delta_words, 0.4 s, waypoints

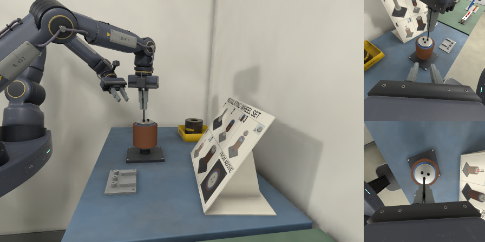R -145 148 867, 0 100 0, 100 0 -6, 4. L -266 140 1009, 56 61 -55, -70 0 -71, 30. Base. Camera 363, 1 23 97, 100 -4 0

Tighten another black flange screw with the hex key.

R right 1 up 6 ccw 5 close 4 L right 0 tipaway 0
